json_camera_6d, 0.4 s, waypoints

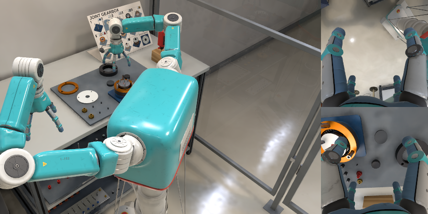R -240 -240 1733, -6 77 64, 10 -63 77, 125, tips 0 -69 123, 70 0 123, 0 69 123, -69 0 123. L -397 54 1057, -6 77 64, 33 -59 74, 126, tips 0 73 123, 73 0 123, 0 -73 123, -73 0 123. Base. Camera 1947, 6 -77 -64
{"right": {"position": [-0.240, -0.240, 1.733], "rotation": [-0.994, -0.108, 0.034, 0.095, -0.629, 0.771], "gripper": 0.125, "thumb": [0.000, -0.069, 0.123], "index": [0.070, 0.000, 0.123], "middle": [0.000, 0.069, 0.123], "ring": [-0.069, 0.000, 0.123]}, "left": {"position": [-0.397, 0.054, 1.057], "rotation": [-0.943, -0.254, 0.215, 0.327, -0.590, 0.738], "gripper": 0.126, "thumb": [0.000, 0.073, 0.123], "index": [0.073, 0.000, 0.123], "middle": [0.000, -0.073, 0.123], "ring": [-0.073, 0.000, 0.123]}, "base": [0.000, 0.000, 0.000]}

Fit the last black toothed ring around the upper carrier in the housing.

{"right": {"position": [-0.304, -0.308, 1.831], "rotation": [-0.990, -0.127, 0.054, 0.123, -0.630, 0.767], "gripper": 0.125, "thumb": [0.000, -0.069, 0.123], "index": [0.070, 0.000, 0.123], "middle": [0.000, 0.070, 0.123], "ring": [-0.069, 0.000, 0.123]}, "left": {"position": [-0.397, 0.054, 1.057], "rotation": [-0.943, -0.255, 0.214, 0.327, -0.590, 0.738], "gripper": 0.126, "thumb": [0.000, 0.073, 0.123], "index": [0.073, 0.000, 0.123], "middle": [0.000, -0.073, 0.123], "ring": [-0.073, 0.000, 0.123]}, "base": [0.000, 0.000, 0.000]}
